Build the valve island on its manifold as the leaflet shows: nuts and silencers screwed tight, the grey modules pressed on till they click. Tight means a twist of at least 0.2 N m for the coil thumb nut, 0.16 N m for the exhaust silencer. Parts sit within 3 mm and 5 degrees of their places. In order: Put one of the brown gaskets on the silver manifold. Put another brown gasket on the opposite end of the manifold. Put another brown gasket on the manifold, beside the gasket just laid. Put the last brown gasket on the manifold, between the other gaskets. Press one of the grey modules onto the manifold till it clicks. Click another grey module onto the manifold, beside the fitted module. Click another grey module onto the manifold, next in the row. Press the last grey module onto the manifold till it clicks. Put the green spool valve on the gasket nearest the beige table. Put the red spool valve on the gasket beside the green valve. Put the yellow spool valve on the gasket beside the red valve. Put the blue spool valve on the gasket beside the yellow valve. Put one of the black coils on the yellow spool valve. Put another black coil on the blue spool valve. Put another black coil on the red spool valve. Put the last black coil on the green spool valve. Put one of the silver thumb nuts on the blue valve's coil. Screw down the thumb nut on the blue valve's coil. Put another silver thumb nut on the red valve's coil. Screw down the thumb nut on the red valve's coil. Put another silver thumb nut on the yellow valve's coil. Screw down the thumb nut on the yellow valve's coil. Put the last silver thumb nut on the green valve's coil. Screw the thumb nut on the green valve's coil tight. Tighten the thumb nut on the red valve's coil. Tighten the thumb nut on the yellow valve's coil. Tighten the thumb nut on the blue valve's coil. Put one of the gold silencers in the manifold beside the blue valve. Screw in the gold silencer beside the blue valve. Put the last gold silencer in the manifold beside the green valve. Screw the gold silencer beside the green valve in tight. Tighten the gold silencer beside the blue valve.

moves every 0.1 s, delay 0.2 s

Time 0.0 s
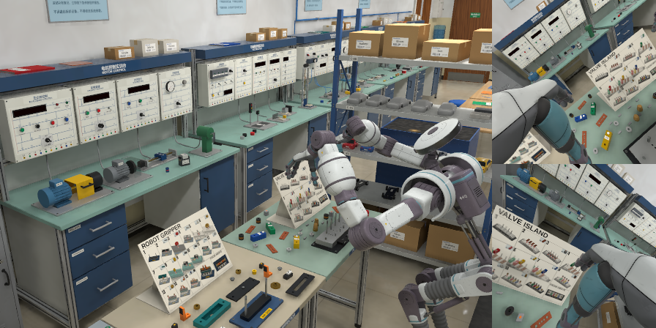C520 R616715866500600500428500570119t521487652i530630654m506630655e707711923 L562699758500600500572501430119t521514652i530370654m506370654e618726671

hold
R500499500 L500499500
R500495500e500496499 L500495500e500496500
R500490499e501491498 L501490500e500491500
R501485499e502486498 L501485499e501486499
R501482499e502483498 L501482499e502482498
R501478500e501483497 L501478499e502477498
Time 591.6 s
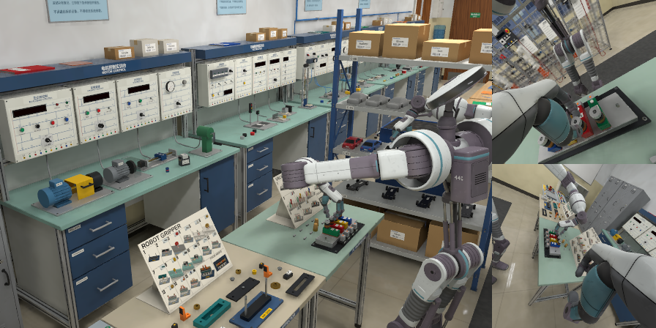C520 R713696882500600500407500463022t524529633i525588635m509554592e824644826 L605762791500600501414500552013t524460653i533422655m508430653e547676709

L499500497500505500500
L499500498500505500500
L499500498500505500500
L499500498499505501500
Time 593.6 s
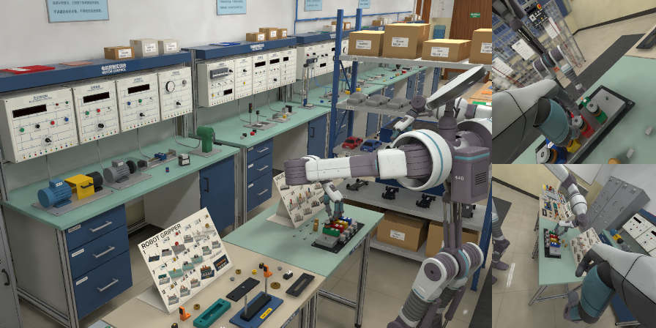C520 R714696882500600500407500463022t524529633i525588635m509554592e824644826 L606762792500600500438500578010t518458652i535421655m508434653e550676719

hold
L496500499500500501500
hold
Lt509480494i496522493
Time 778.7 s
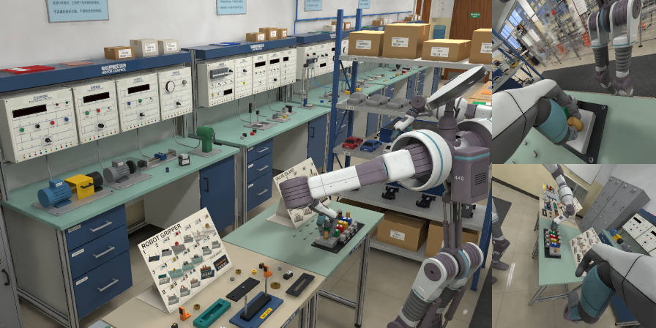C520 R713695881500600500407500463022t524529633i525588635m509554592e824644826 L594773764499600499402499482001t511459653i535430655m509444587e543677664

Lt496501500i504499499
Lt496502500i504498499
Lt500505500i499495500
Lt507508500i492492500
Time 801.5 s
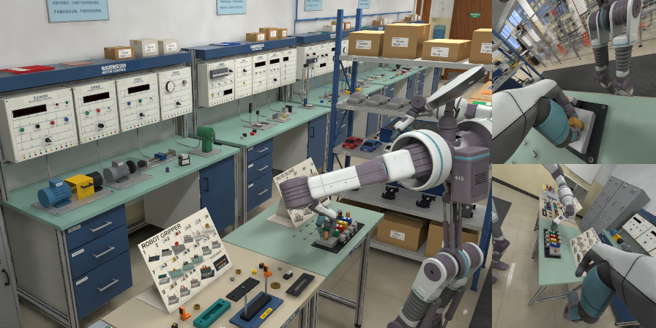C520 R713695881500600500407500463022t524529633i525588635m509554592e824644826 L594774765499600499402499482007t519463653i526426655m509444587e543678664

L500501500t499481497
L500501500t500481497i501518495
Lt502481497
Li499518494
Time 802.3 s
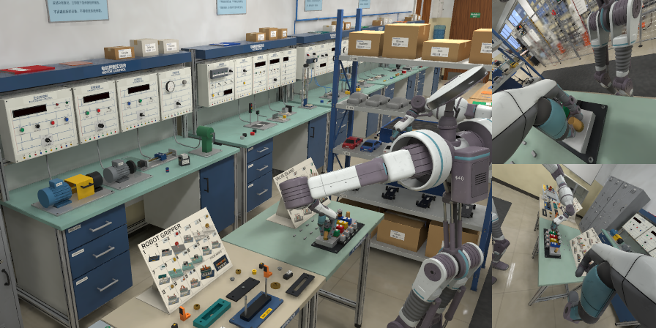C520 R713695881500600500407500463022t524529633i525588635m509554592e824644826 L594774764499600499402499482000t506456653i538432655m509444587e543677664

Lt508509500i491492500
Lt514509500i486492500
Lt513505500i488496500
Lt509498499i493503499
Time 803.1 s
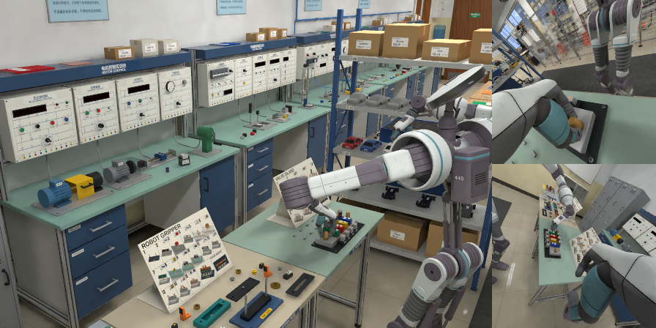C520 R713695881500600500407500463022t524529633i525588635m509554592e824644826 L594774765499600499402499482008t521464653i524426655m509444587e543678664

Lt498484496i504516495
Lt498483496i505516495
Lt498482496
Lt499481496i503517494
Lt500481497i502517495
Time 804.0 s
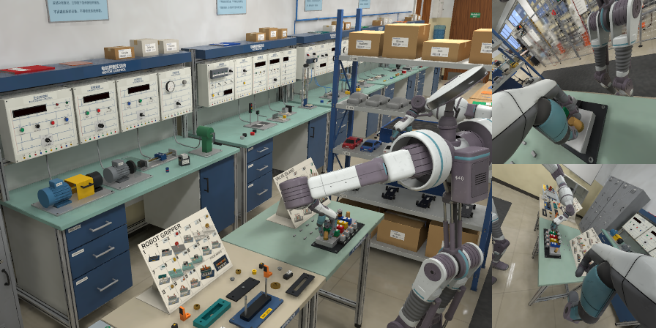C520 R713695881500600500407500463022t524529633i525588635m509554592e824644826 L594774764499600499402499482000t510458653i535431656m509444587e543677664

Lt496501500i505499499
Lt500504500i501496500
Lt506507500i494493500
Lt513509500i488492500
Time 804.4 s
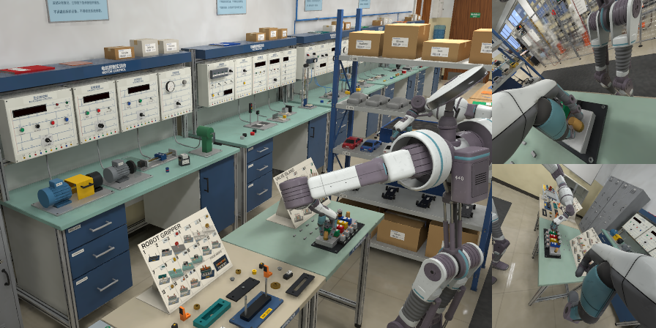C520 R713695881500600500407500463022t524529633i525588635m509554592e824644826 L594774765499600499402499482000t505458653i540431655m509444587e543678664

Lt514507500i486494500
Lt510502499i490499499
Lt505493498i496508498
Lt503485497i500515497
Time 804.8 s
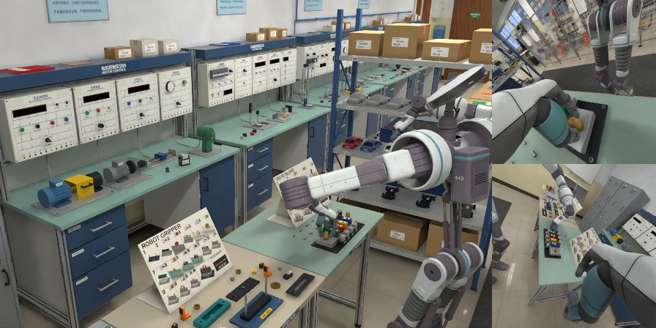C520 R713695881500600500407500463022t524529633i525588635m509554592e824644826 L594774765499600499402499482013t519467653i527422655m509444587e543678664

Lt503483497i502516497
Lt499484497i503515496
Lt498484496i504515495
Lt497483496i504516495
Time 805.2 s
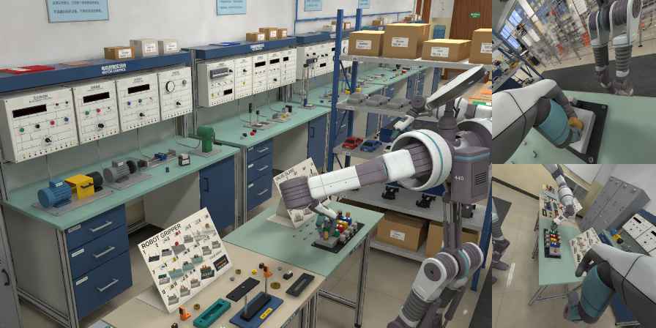C520 R713695881500600500407500463022t524529633i525588635m509554592e824644826 L594774765499600499402499482008t521464653i524426655m509444587e543678664

Lt498482496i504516495
Li503516495
Lt500481497i503517495
Lt501481497i501517495
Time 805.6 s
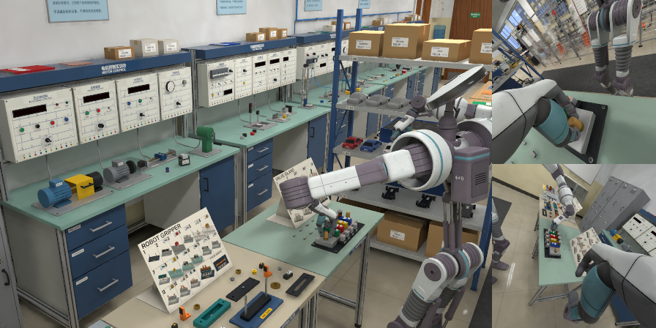C520 R713695881500600500407500463022t524529633i525588635m509554592e824644826 L594774764499600499402499482006t516463653i528427655m509444587e543678664

Lt502481497i500517495
Li498517494
Lt496498499i504501499
Lt495502500i504498500
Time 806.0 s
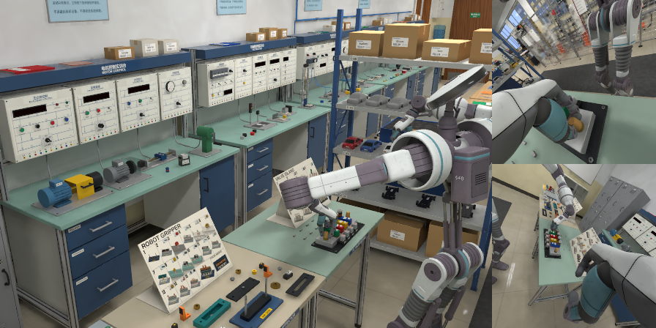C520 R713695881500600500407500463022t524529633i525588635m509554592e824644826 L594774764499600499402499482000t510458653i535431656m509444587e543677664

Lt497504500i502496500
Lt503507500i497494500
Lt510509500i490492500
Lt515508500i486492500
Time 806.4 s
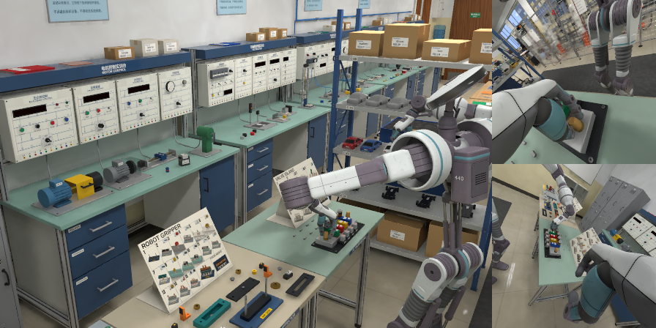C520 R713695881500600500407500463022t524529633i525588635m509554592e824644826 L594774765499600499402499482001t504459653i540430655m509444587e543678665

Lt513504500i489497500
Lt508496499i494504499
Lt504488498i499513497
Lt502483497i501516496
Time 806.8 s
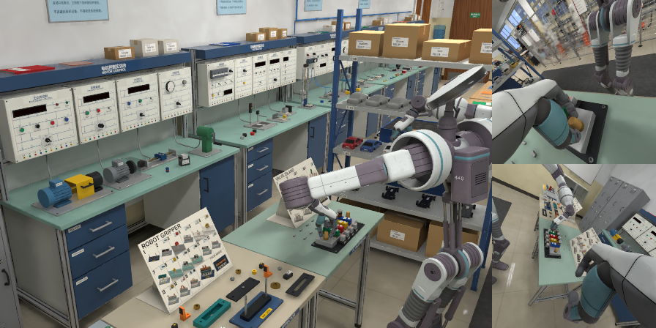C520 R713695881500600500407500463022t524529633i525588635m509554592e824644826 L594774765499600499402499482013t520467653i525422655m509444587e543678664

Lt498484497i502516496
Li503515495
L500501500t498484496i504516495
Lt498483496i505516495
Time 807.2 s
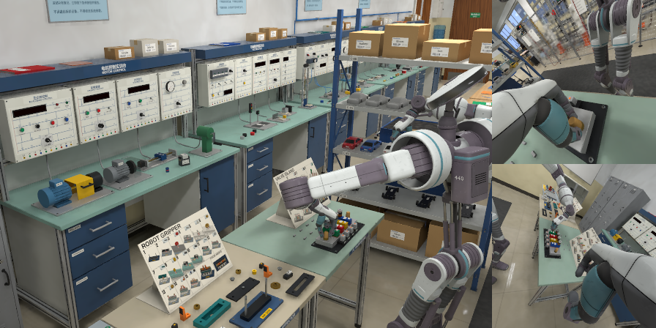C520 R713695881500600500407500463022t524529633i525588635m509554592e824644826 L594774765499600499402499482008t520463653i524426655m509444587e543678664

Lt498482496i504516495
Lt499481497i503517495
Lt500481497i502517495
Lt502481497i501518495
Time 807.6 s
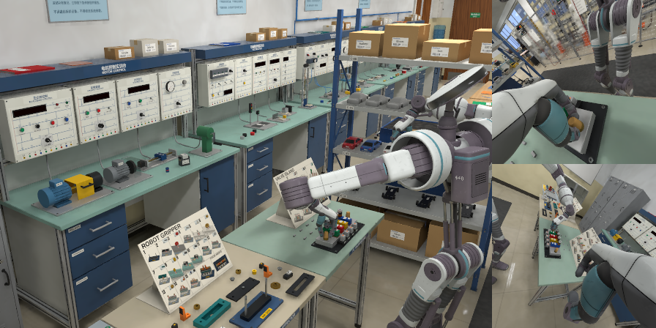C520 R713695881500600500407500463022t524529633i525588635m509554592e824644826 L594774764499600499402499482006t516462653i529427655m509444587e543678664

hold
Lt496497499i503503499
Lt494500499i504500499
Li504499499
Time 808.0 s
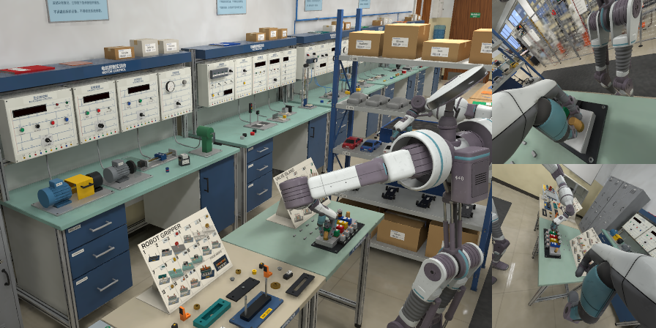C520 R713695881500600500407500463022t524529633i525588635m509554592e824644826 L594774765499600499402499482000t510458654i536431656m509444587e543678664

Lt500505500i499495500
Lt507508500i493492500
Lt513509500i487492500
Lt514507500i487494500
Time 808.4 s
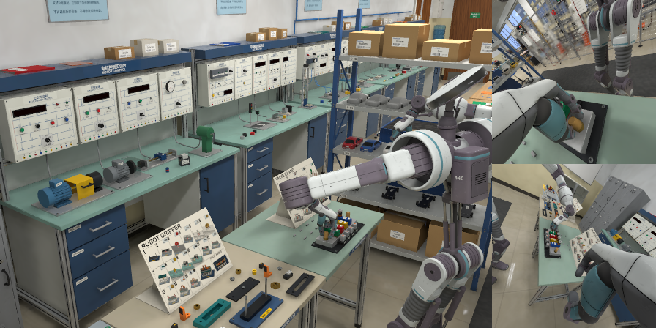C520 R713695881500600500407500463022t524529633i525588635m509554592e824644826 L594774765499600499402499482001t505459653i540430655m509444587e543678664

Lt510500500i492501500
Lt505491498i497510498
Lt503484497i501516496
Lt499484497i502516496
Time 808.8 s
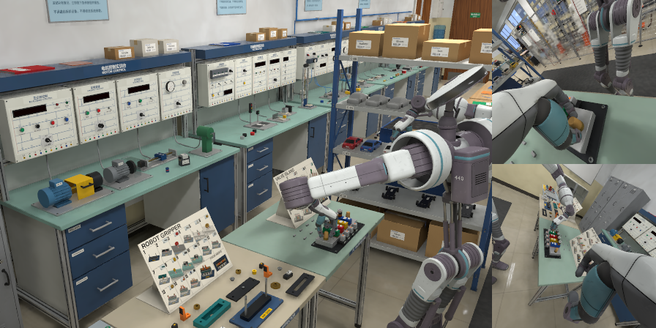C520 R713695881500600500407500463022t524529633i525588635m509554592e824644826 L594774765499600499402499482013t521467653i525422655m509444587e543678664

Lt498484497
Li503516495
Lt497483496i504516495
Lt497482496i505517495
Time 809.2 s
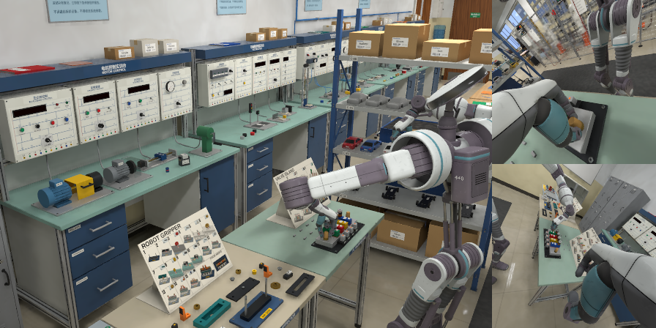C520 R713695881500600500407500463022t524529633i525588635m509554592e824644826 L594774764499600499402499482008t521463653i524426655m509444587e543678664

Lt497481496i505517495
Lt496481496i503518494
Lt496480496i501518494
Li499518494
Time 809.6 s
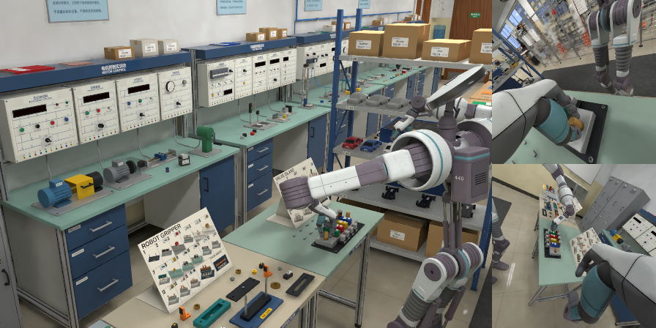C520 R713695881500600500407500463022t524529633i525588635m509554592e824644826 L594774764499600499402499482005t518462654i533428656m509444587e543677664

Lt500484498i499514496
Lt497489498i500507498
Lt491495498i503500499
Lt488498498i504497500
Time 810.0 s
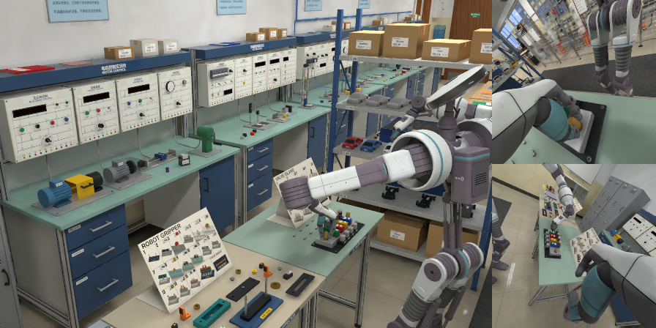C520 R713695881500600500407500463022t524529633i525588635m509554592e824644826 L594774764499600499402499482002t515461655i537433655m509444587e543677664

Lt495501498i501495500
Lt504507499i494492500
Lt512509500i488491500
Lt514507500i486493500
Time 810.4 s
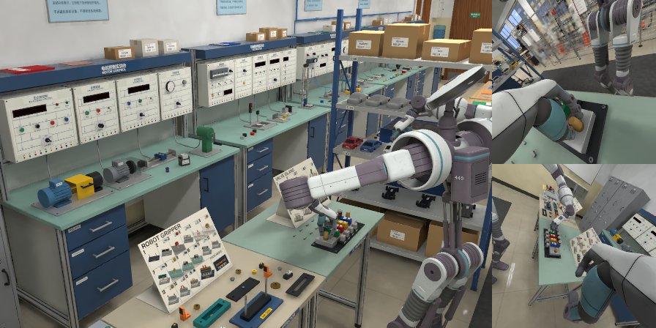C520 R714695881500600500407500463022t524529633i525588635m509554592e824644826 L594774765499600499402499482004t507461653i538428655m509444587e543678665

Lt498498500i501501500
Lt502498500i497497500m500501504
Lt504499500i496496500m500501506
hold
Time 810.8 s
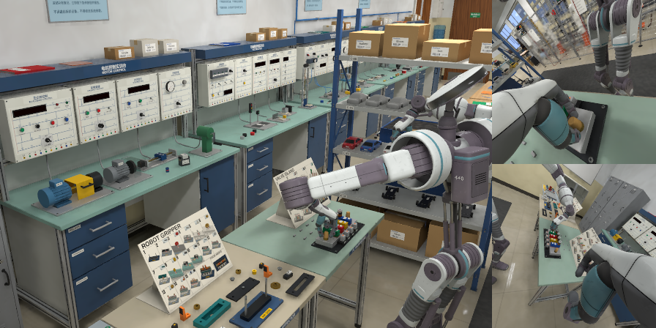C520 R713695881500600500407500463022t524529633i525588635m509554592e824644826 L594774765499600499402499482011t514465653i530423655m509445587e543678664

Lt505500500i497499500
Lt503503500i498497500
Lt502504500i499496500
Lt500504500i499497500
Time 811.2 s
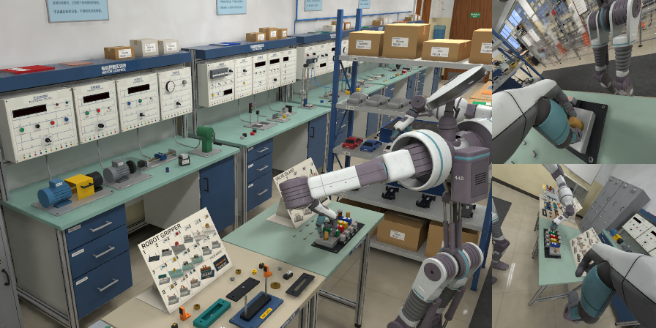C520 R713695881500600500407500463022t524529633i525588635m509554592e824644826 L594774765499600499402499482013t521466653i524418655m509445593e543678664

Lt499502500
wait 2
L500499500
L500497500
L500493500
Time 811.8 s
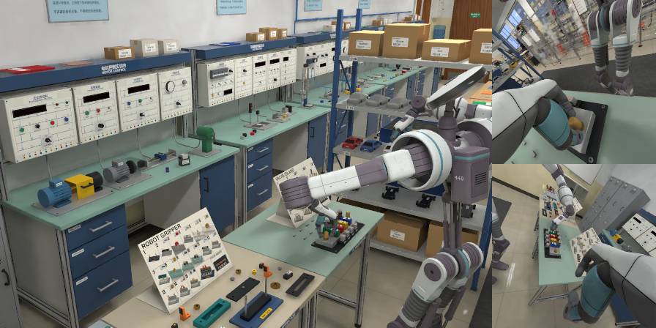C520 R713695881500600500407500463022t524529633i525588635m509554592e824644826 L594774765499600499402499482019t521470653i523415655m509445593e543678664

L500489500
L500483500
L500477501
L500473501
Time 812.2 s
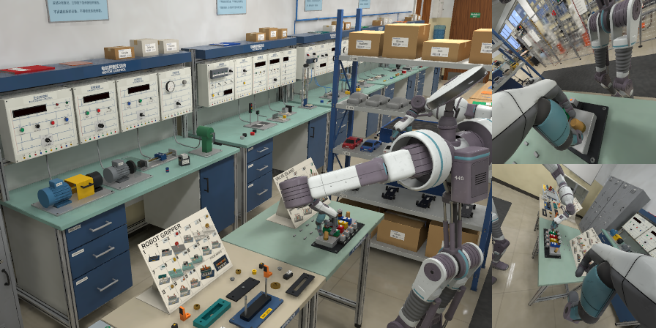C520 R713695881500600500407500463022t524529633i525588635m509554592e824644826 L594771764499600499402499482019t521470653i523415655m509445593e543677664

L500471501
L500474500
L500479501
L500488500
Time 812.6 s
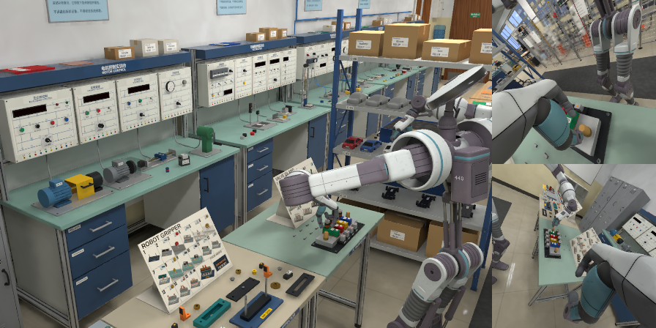C520 R713695881500600500407500463022t524529633i525588635m509554592e824644826 L594760765499600500402499482019t521470653i523415655m509445593e543673661

hold
hold
hold
hold
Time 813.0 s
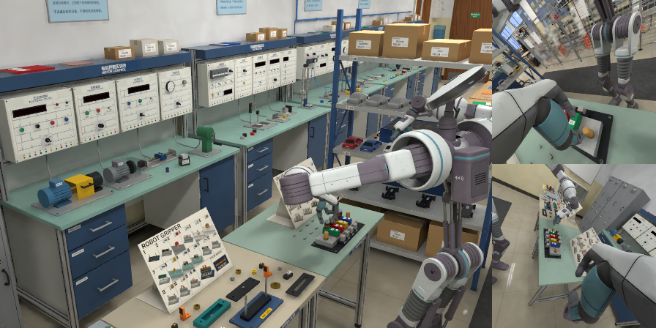C520 R713695881500600500407500463022t524529633i525588635m509554592e824644826 L594755765499600499402499482019t521470653i523415655m509445593e543671660

Lt500502501i500496501m499500502
Lt500513502i502484502m499501516
Lt500528502i505471502m498481544
Lt500536499i509465499m497443556
Lt500530496i507473496m501428540
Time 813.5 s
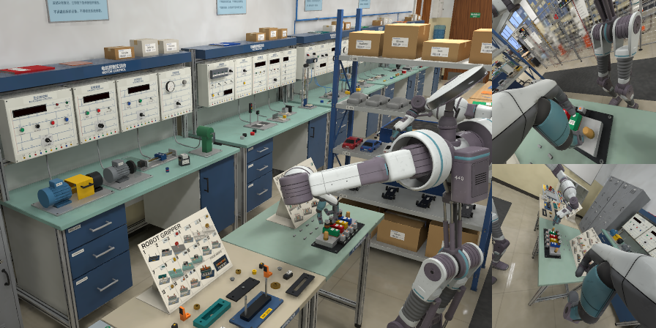C520 R713695881500600500407500463022t524529633i525588635m509554592e824644826 L594755765499600499402499482032t521477655i524404657m508447604e543671660

Lt500518496i506485496m502453515
Lm503474501
hold
hold
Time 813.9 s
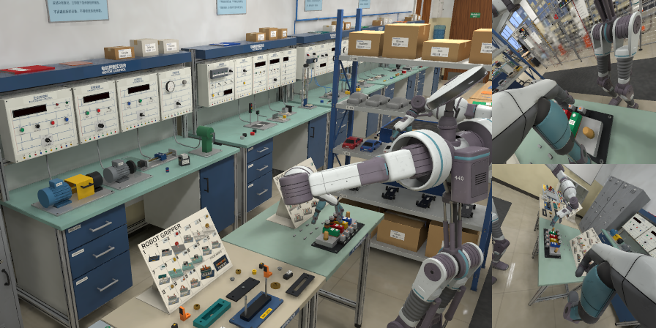C520 R713695881500600500407500463022t524529633i525588635m509554592e824644826 L594755765499600499402499483115t521512652i532376655m508378655e543671660

hold
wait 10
L499511499500503500500t500494502i501497499m500501500e500501505
L497522498500505499500t500491502i501500500m500504500e500505508
L497525498500506499500t500488501i500504499m500508500
